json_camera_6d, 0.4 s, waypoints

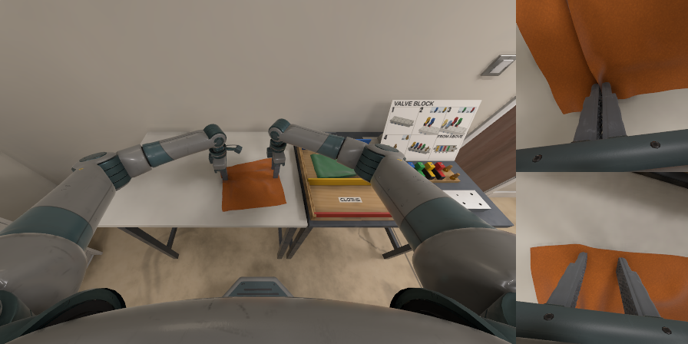R 84 -1 865, 0 61 79, 10 79 -61, 44. L -160 25 843, 1 61 79, 10 79 -61, 3. Base. Head 0 52. Camera 688, 0 -61 -79
{"right": {"position": [0.084, -0.001, 0.865], "rotation": [0.995, -0.078, 0.061, 0.099, 0.786, -0.610], "gripper": 0.044}, "left": {"position": [-0.160, 0.025, 0.843], "rotation": [0.995, -0.082, 0.057, 0.099, 0.788, -0.607], "gripper": 0.003}, "base": [0.000, 0.000, 0.000], "head": [-0.001, 0.907]}

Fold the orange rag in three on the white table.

{"right": {"position": [0.084, -0.010, 0.867], "rotation": [0.995, -0.079, 0.061, 0.100, 0.785, -0.611], "gripper": 0.044}, "left": {"position": [-0.160, 0.028, 0.845], "rotation": [0.995, -0.079, 0.061, 0.100, 0.787, -0.609], "gripper": 0.000}, "base": [0.000, 0.000, 0.000], "head": [0.000, 0.907]}
